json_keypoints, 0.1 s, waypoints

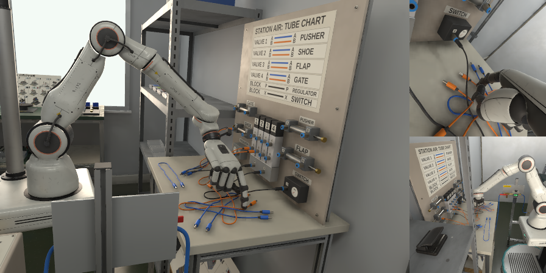R 581 -220 875, -9 -2 -100, 15 -99 1, 0, tips 46 111 134, 41 155 172, 8 57 91, -14 53 84, -31 53 77. Base. Camera 73 -988 1311, 46 85 -24, 88 -46 8
{"arm": {"points": [592.0, -216.8, 994.8, 579.9, -209.7, 875.2, 582.9, -229.5, 875.4], "thumb": [46.3, 111.0, 134.4], "index": [41.0, 155.1, 172.3], "middle": [7.7, 57.3, 90.9], "ring": [-13.8, 53.2, 83.6], "little": [-30.9, 53.4, 77.5]}, "base": [0.0, 0.0, 0.000]}

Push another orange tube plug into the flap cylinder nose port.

{"arm": {"points": [591.4, -217.5, 992.7, 579.0, -209.1, 873.2, 582.0, -228.9, 873.2], "thumb": [46.2, 111.1, 134.2], "index": [40.4, 155.8, 172.6], "middle": [7.8, 57.2, 91.2], "ring": [-14.0, 53.1, 83.0], "little": [-30.7, 53.4, 77.5]}, "base": [0.0, 0.3, 0.000]}
